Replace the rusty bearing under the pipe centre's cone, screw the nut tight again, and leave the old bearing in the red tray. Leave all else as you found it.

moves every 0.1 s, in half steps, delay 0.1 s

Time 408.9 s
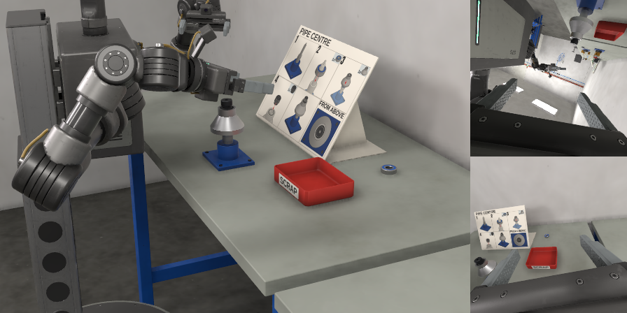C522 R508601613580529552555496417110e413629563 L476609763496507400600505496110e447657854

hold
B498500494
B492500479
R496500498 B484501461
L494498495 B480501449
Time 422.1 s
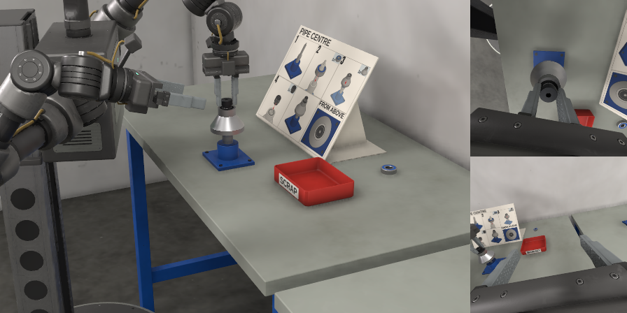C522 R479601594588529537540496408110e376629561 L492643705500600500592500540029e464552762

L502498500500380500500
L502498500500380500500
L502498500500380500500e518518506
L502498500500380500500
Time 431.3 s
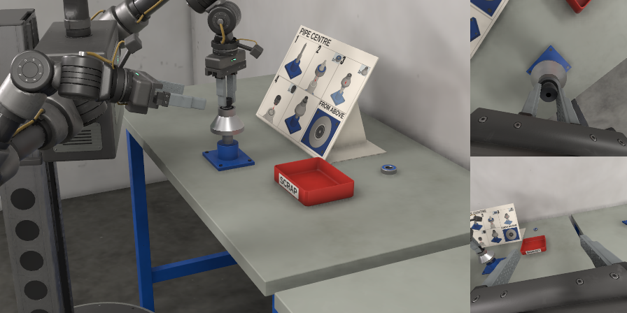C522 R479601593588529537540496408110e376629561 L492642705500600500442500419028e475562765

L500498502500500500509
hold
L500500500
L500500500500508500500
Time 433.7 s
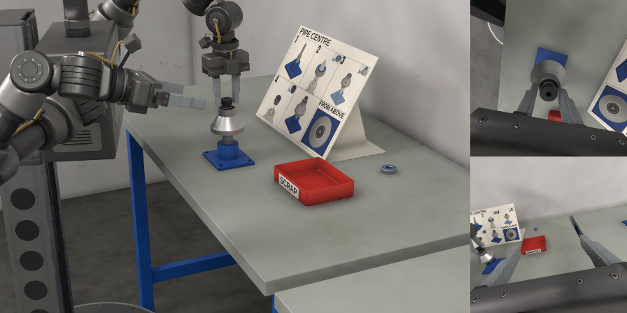C522 R479601593588529537540496408110e376629561 L492642705500600500594500533037e457547757

L500500502500620500500e500500502
L500500500498620500500e504500504
L500500500500620500500e504502502
L500500500500612500500
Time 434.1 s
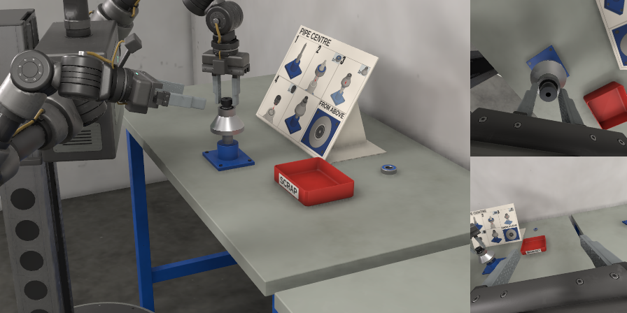C522 R479601594588529537540496408110e376629561 L492642705500600500588500452037e456546757

L500500500500574500500
L500498500500530500500
L498500502500506500500
L500500502500500500482
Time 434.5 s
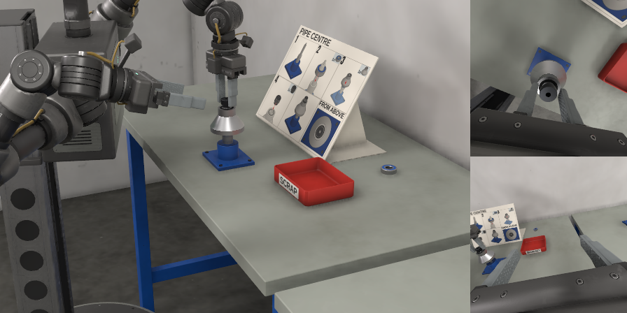C522 R479601594588529537540496408110e376629561 L492642705500600500559500420037e456546757

hold
hold
hold
L500500500500492500500
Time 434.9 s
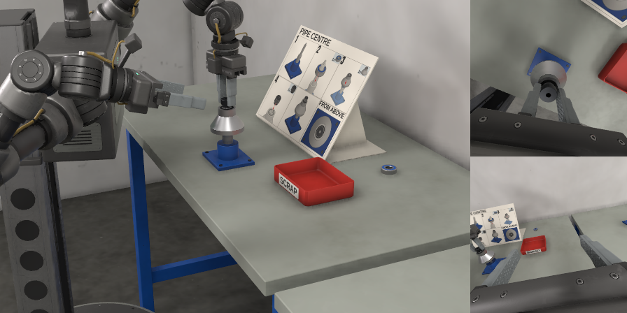C522 R479601594588529537540496408110e376629561 L492642705500600500559500420029e456546757

L500500500500454500500
L500500500500410500500
L500500500500386500500
L500498500500380500500
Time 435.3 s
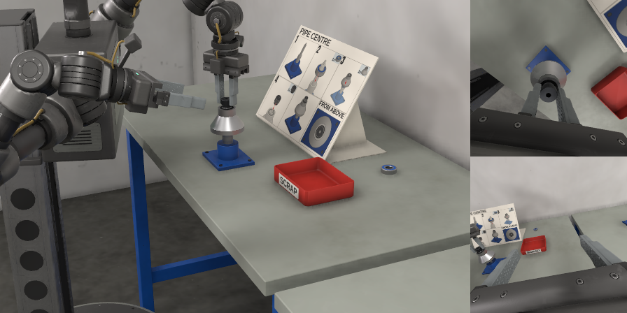C522 R479601594588529537540496408110e376629561 L492642705500600500586500449029e458547758

L500498498500378500500
L500498498500380500500
L500498498500380500500
L502498498500380500500
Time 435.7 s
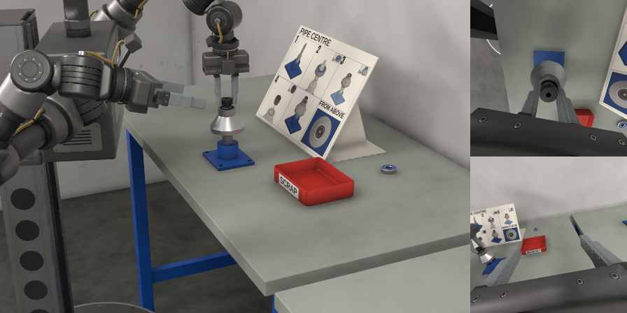C522 R479601594588529537540496408110e376629561 L492642705500600500595500530029e463551761

L502498498500380500500e519518508
L502498498500380500500
L502498500500380500500
L502498500500380500500
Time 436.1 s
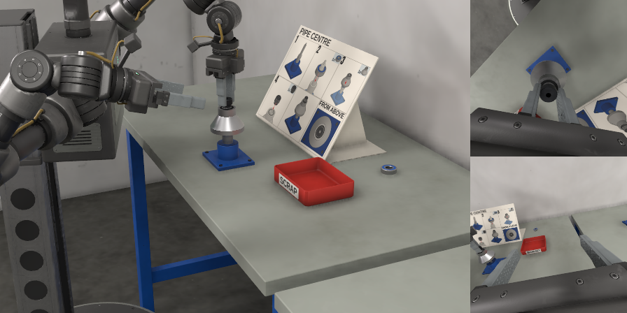C522 R479601594588529537540496408110e376629561 L492642705500600500542500591029e468555763

L502498500500378500500
L502498500500378500500e518518502
L502498500500380500500
L502498500500380500500e504504500
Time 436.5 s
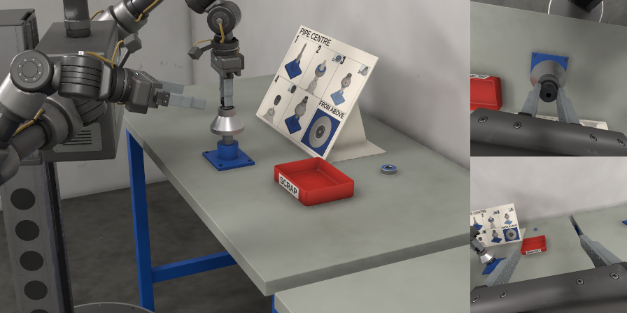C522 R479601594588529537540496408110e376629561 L492642705500600500460500592029e472560764

L502498502500380500500
L502498502500378500500e496496498
L502498502500380500500
L502498502502380500500e494494497
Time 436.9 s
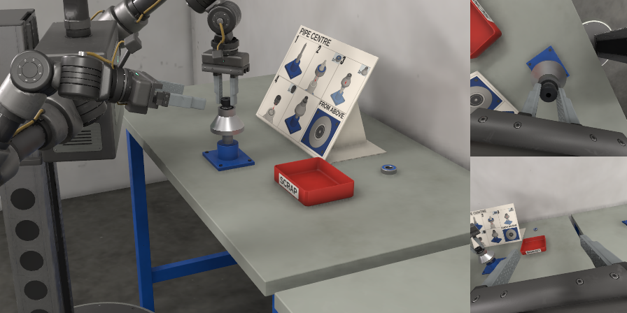C522 R479601593588529537540496408110e376629561 L492642705500600500402500522029e473561765

L502498502502380500500e498498498
L502498502500380500500e494494497
L500498502500380500500e500500500
L500498502500386500500
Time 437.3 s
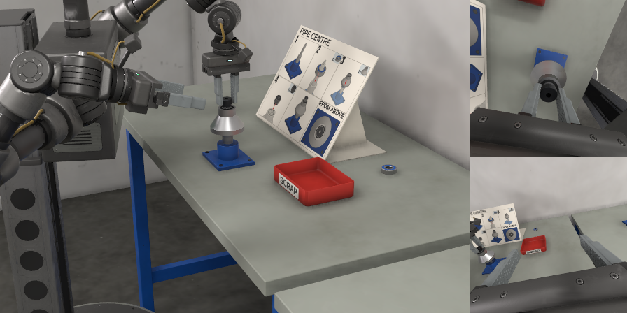C522 R479601594588529537540496408110e376629561 L492642705500600500413500451029e473561765

L500498502500426500500
L500498502500470500500
hold
hold
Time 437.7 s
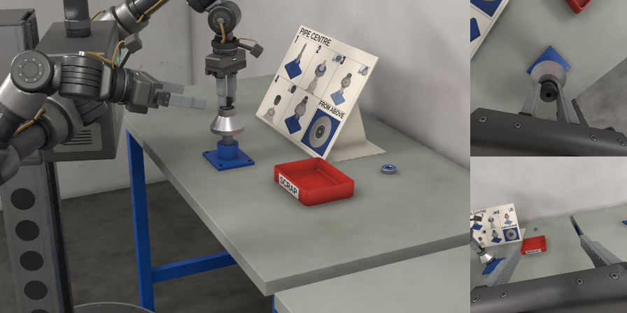C522 R479601593588529537540496408110e376629561 L492642705500600500442500419029e475562765

hold
L500498502500500500514
L500498502500500500508
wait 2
L498500500500526500500
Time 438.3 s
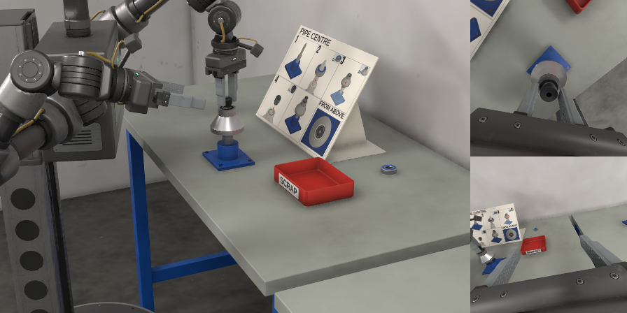C522 R479601594588529537540496408110e376629561 L492642705500600500442500419037e474562765

L500500500500570500500
L500500500500604500500e480478494
L500500502500618500500
L498500502500620500500
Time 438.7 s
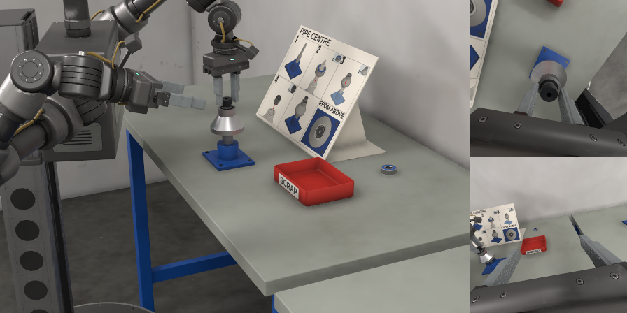C522 R479601594588529537540496408110e376629561 L492642705500600500414500448037e473560765

L498500500500622500500
L500500500500620500500e477476490
L500500500500620500500
L500498500500620500500
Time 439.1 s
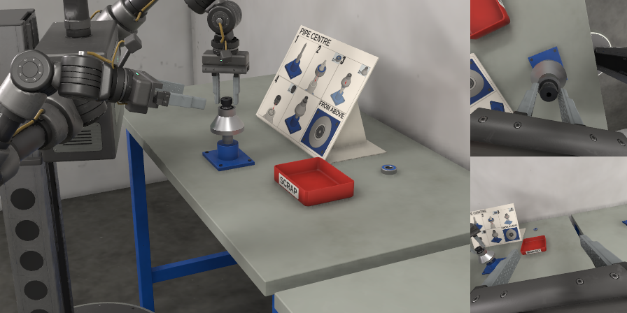C522 R479601594588529537540496408110e376629561 L492642705500600500404500529037e469556763

L500500500500620500500
L500500500500620500500e473478489
L500500502500620500500
L500498502500620500500
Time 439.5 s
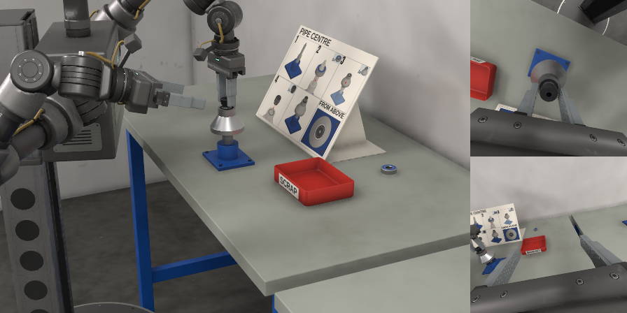C522 R479601594588529537540496408110e376629561 L492642705500600500458500591037e464552761

L500498500498620500500
L500500500498620500500e473480487
L500500500500618500500
L500500502500620500500e483488488
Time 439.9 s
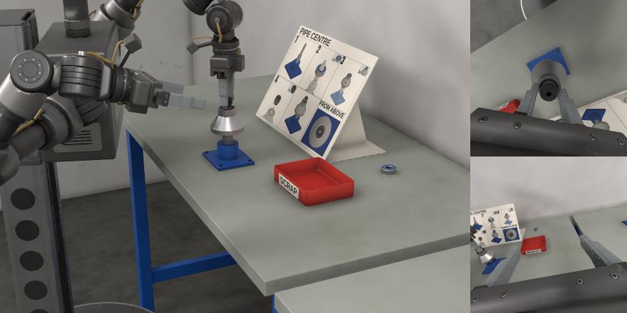C522 R479601594588529537540496408110e376629561 L492642705500600500539500592037e459548759

L500500502500620500500
L500500502500620500500e500500502
L500500500500620500500
L500500500500620502500e502502502
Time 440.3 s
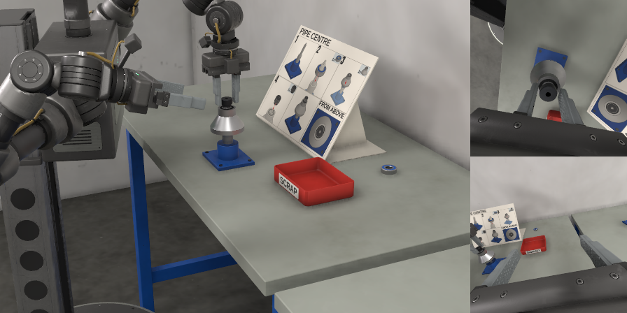C522 R479601594588529537540496408110e376629561 L492642705500600501594499533037e456546757

L500500500500620500500e502502502
L500500500500620500500e506502505
L500500500500622500500e500500502
L500498500500596502500
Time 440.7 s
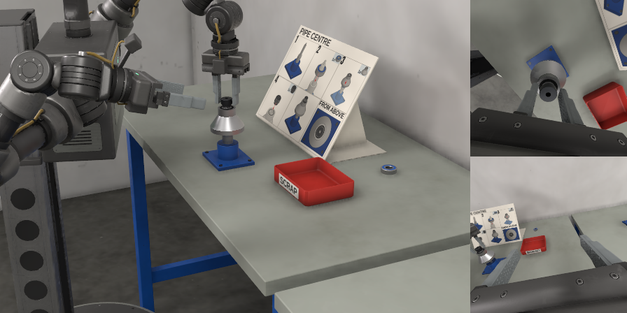C522 R479601594588529537540496408110e376629561 L492642705500600500588500453037e456546757

L500500500500550500500
L500500502500514500500
hold
L500500502500500500482
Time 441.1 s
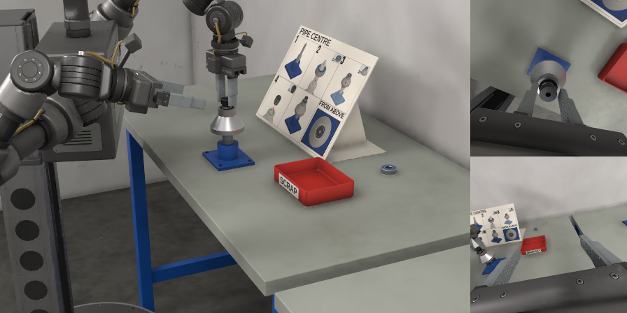C522 R479601593588529537540496408110e376629561 L492642705500600500559500420037e456546757

hold
hold
hold
hold
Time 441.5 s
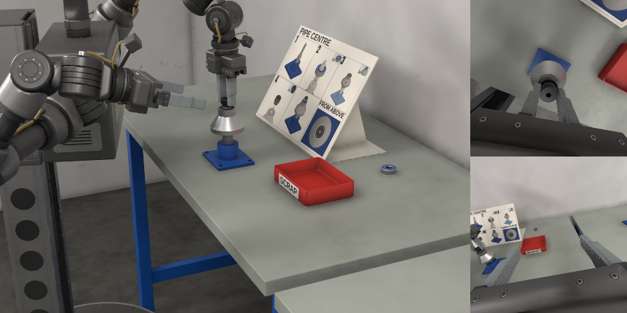C522 R479601594588529537540496408110e376629561 L492642705500600500559500420029e456546757

hold
L500498500500474500500
L500498500500430500500
L500498500500396500500
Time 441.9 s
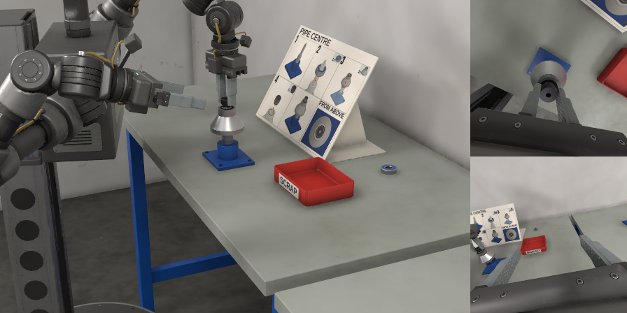C522 R479601594588529537540496408110e376629561 L492642705500600500569500427029e456546757

L500498500500382500500
L500498498500380500500
L500498498498380500500
L500498498498380500500e523516512
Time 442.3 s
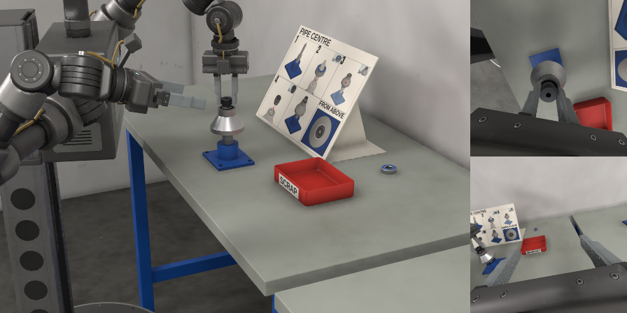C522 R479601594588529537540496408110e376629561 L492642705500600501600500499029e461549760

L500498498500380500500
L502498498500380500500
L502498498500380500500
L502498500500380498500
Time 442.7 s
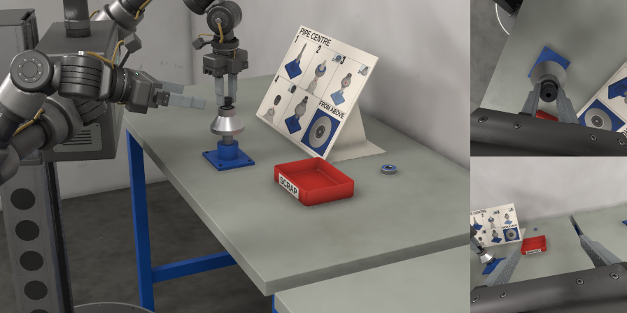C522 R479601594588529537540496408110e376629561 L492642705499600500560500580029e467554763

L502498500500380498500
L502498500500380498500e518518506
L502498500500380498500
L502498500500378498500
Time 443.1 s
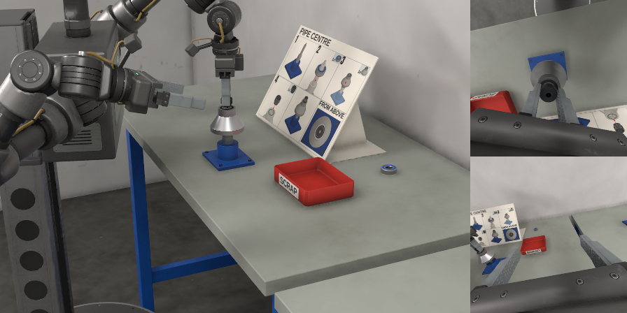C522 R479601594588529537540496408110e376629561 L492642705500600500491500600029e471558764

L502498500500378500500e510512501
L502498502500380500500e502502498
L502498502500382500500e498498498
L502498502500380500500e498498498
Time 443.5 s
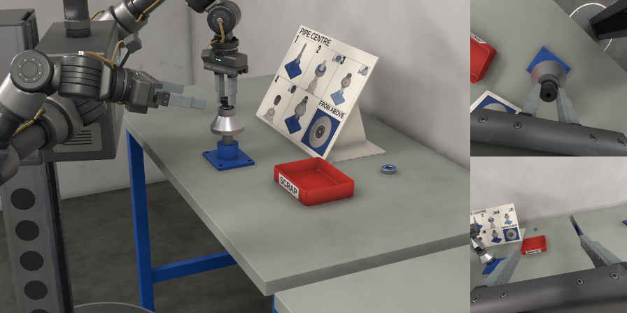C522 R479601593588529537540496408110e376629561 L492642705500600500414500551029e473561765

L502498502500380500500e498498498
L502498502502380500500e498498498
L502498502502380500500e498500498
L500498502500378500500e498498500
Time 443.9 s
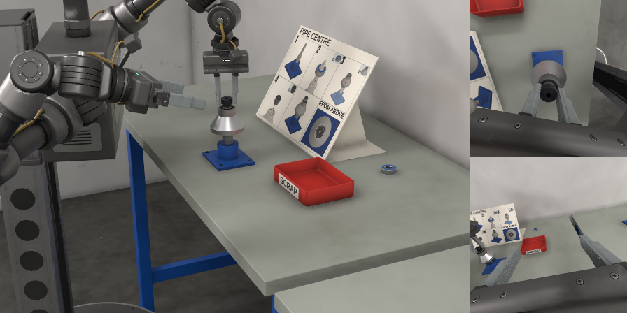C522 R479601594588529537540496408110e376629561 L492642705500600500402500481029e473560765

L500498502500380500500
L500494502500406500500
L500488502500448500500
L500488502
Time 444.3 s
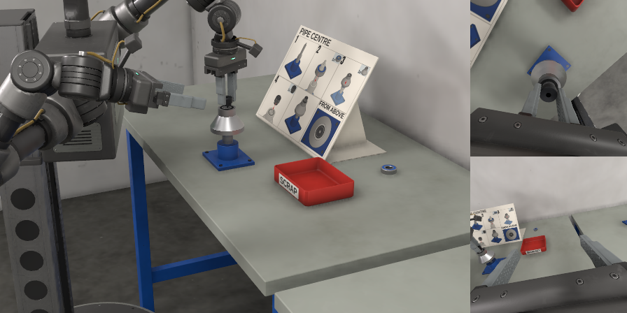C522 R479601594588529537540496408110e376629561 L492641705500600500441500419029e474562765

hold
L498498500
hold
hold
L500486500e484480498
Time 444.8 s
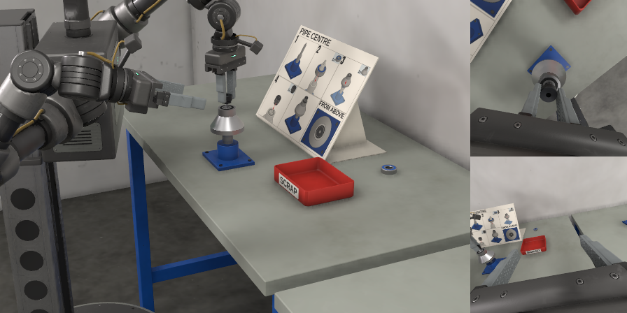C522 R479601594588529537540496408110e376629561 L492640705500600500442500419029e474561765

L502472504500500498500e470464499
L506466523501496494500e470462517
L509470549501494488500
L516488580501494488500
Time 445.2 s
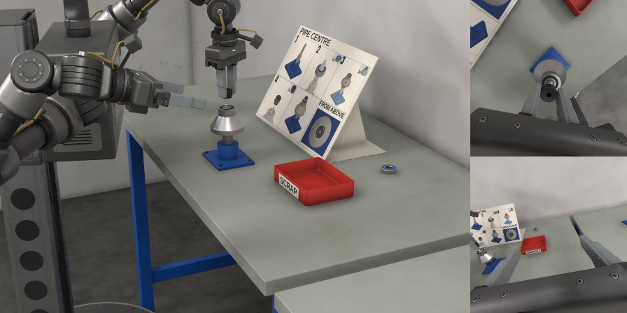C522 R479601593588529537540496408110e376629561 L493635708503600500443502418029e469555768

L520508602501494488500
L523522615501494488500
L523526617501494486500e496506602
L521526615501494486500e491508600
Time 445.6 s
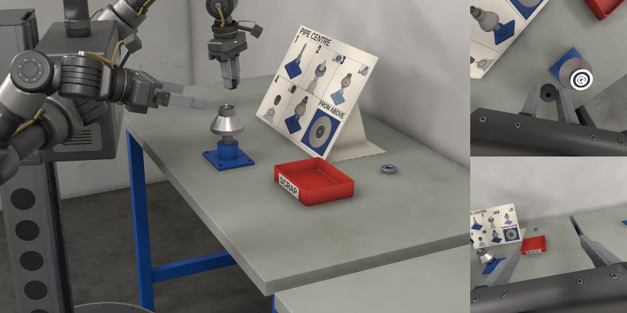C522 R479601594588529537540496408110e376629561 L497637728512599501447507416029e469555788

L519526612501494486500e489512595
L521526613501494486500e489516595
L523528615501494486500e485520595
L523528617501494486500e479526596
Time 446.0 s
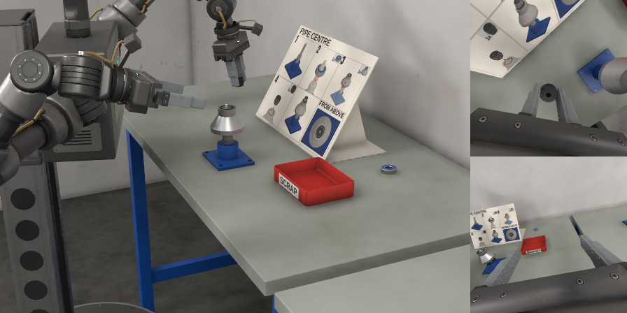C522 R479601594588529537540496408110e376629561 L501642748520598502451512414029e467557803

L523526617501492486500e475530596
L521524613501492486500e471534596
L521526613499494486500e467538593
L520526606499494486500
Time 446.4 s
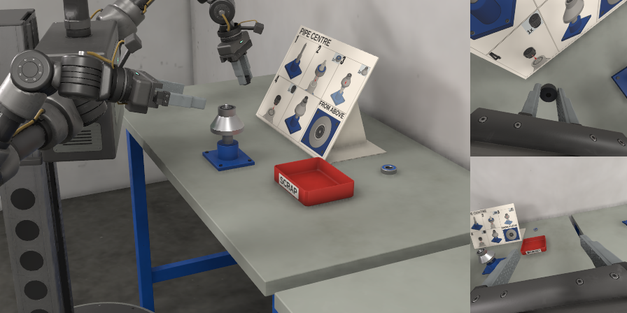C522 R479601594588529537540496408110e376629561 L506647771530595504456517412029e463564823

L519522596501494488500
L513516572501496490500
L508508545501498494500
L504504520
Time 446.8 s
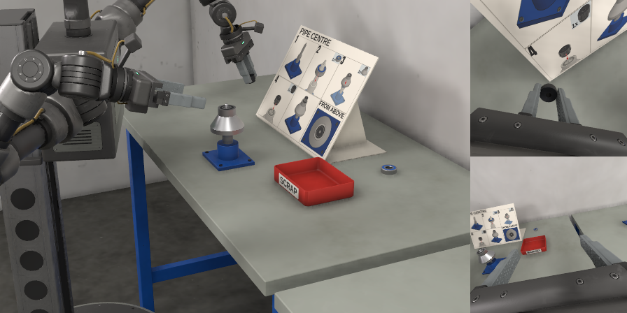C522 R479601594588529537540496408110e376629561 L509652790537593505461520410029e456571838

hold
hold
hold
L500498500500500498500
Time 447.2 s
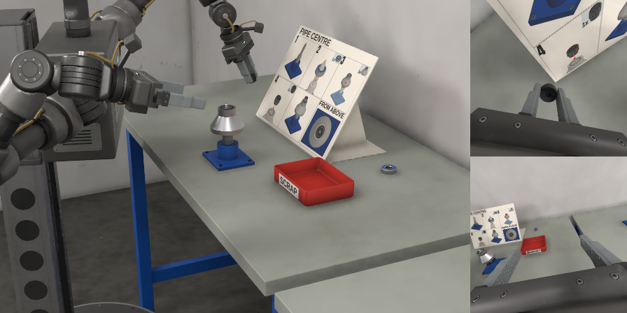C522 R479601594588529537540496408110e376629561 L510653793538592505461521410029e455573840

hold
hold
hold
hold
R504500504500498500500
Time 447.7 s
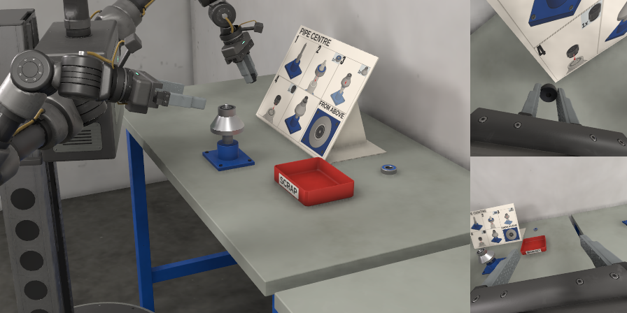C522 R479601594588529537540496408110e376629561 L510653793539592505462521410029e455573840

R511500513502496502500
R520498522504492502500e533496487
R527498531504490504500e546496484
R534498541506486505500e558494481
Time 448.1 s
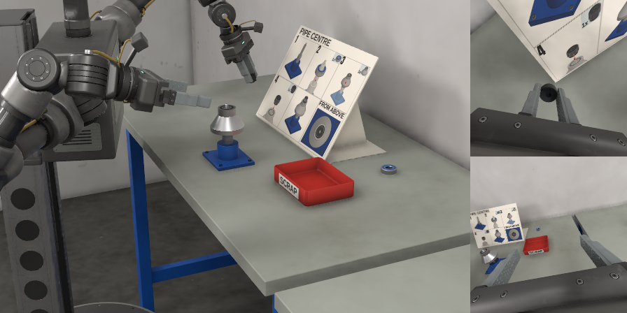C522 R482601598586530542544498410110e382628559 L510653793539592505462521410029e455573840

R539500552505482507500e566486480
R542498562505480509500e576480481
R545498573505478511500e586474482
R546496585503476512500e602468486
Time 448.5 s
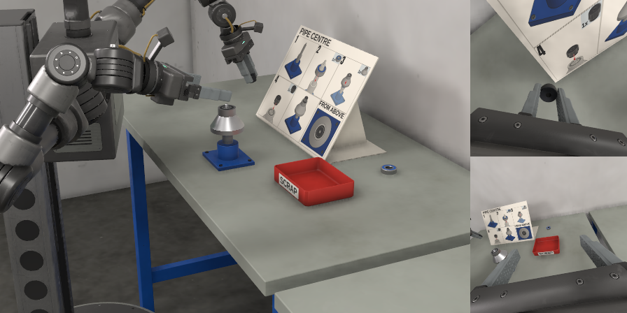C522 R490601608579532552554503416110e392625556 L510652793539592505462521410029e455573840

R545498595501474514500e609462490
R542498604500474516500e615454499
R540502612498474516500
R533502620494472518500
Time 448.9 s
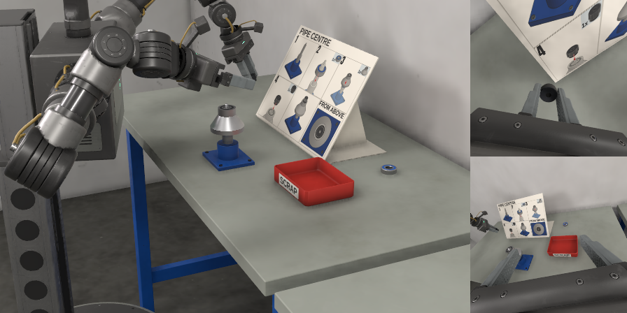C522 R499601627565539565567510427110e414618554 L510653793539592505462521410029e455573840

R524506625490472519500e624434528
R518508626488474521500e619426539
R510510626484478519500e610420549
R500518625482480518500e607422560
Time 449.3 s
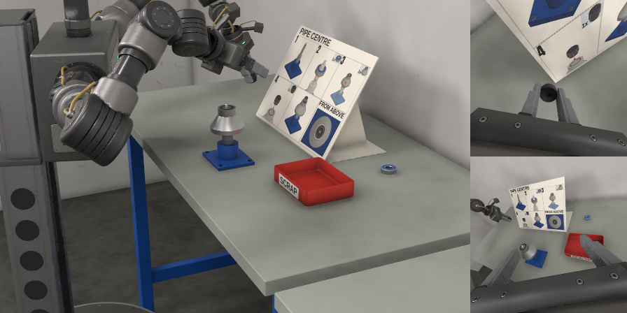C522 R504602652545552572578516440110e438605559 L510653793539592505462521410029e455573840

R495522620478482518500e598416570
R489528615476484518500e591414581
R484530607474486516500e578416588
R481534599473488513500e567420593 L498500500
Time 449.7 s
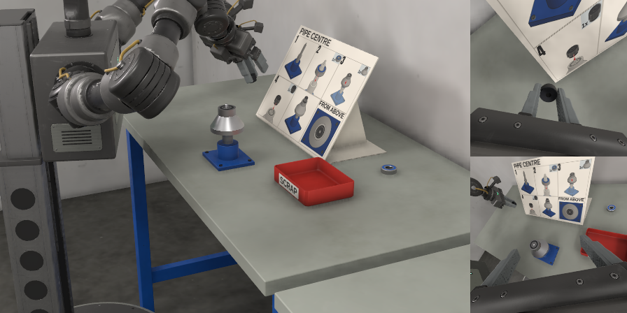C522 R502607676529568568583517447110e459588573 L510653793539592505462521410029e455573840

R478536586471492511500e557422596
R477538576471494509500e547426597
R478540566471496507500e535432594
R481540556473496505500e527440593
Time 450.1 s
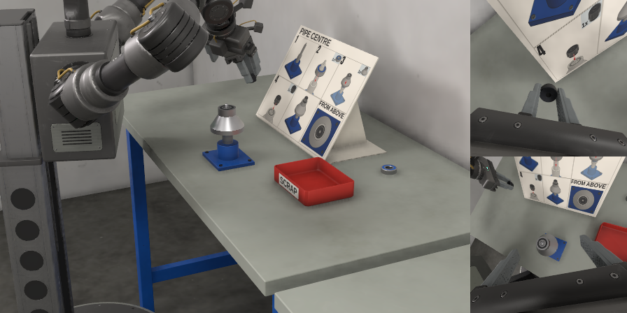C522 R498616694519583552585512449110e473569598 L510653793539592505462521410029e455573840

R482536546476498504500e518448586
R482532536478500502500e513456580
R485530529480502500500e507462573
R488526523482502500500e504468563
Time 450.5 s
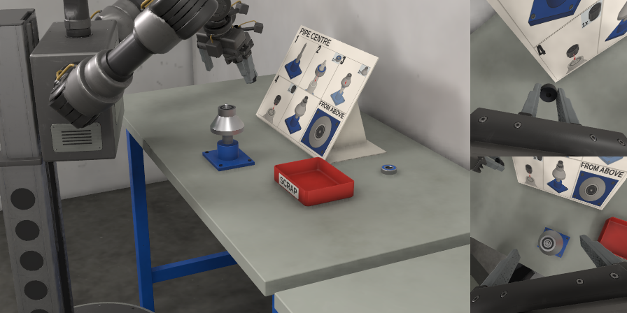C522 R495622702517590539585506448110e475561610 L510653793539592505462521410029e455573840

R490522517484500500500e501474554
R493516513488500499500e500482540
R495512508492500499500e500488526
hold
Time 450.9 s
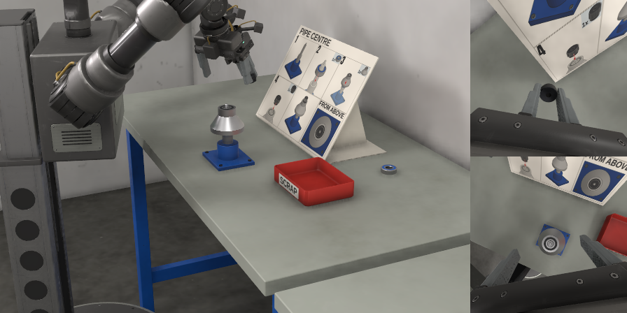C522 R493626706518594530585501447110e476556622 L510653793539592505462521410029e455573840

hold
R500500500
hold
R500504500500500500460
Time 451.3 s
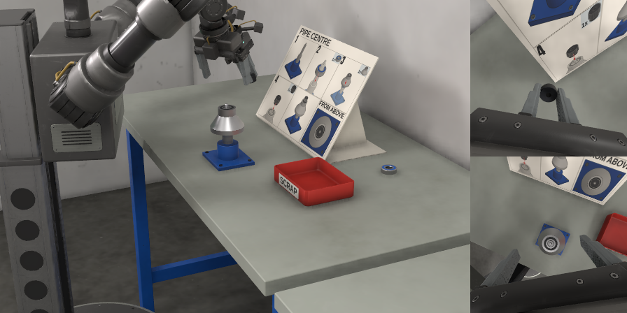C522 R493627706518594529585500447110e476555623 L510653793539592505462521410029e455573840

R500518500500500500460
R498534500500500500460
R500550500500500500465
R500562500
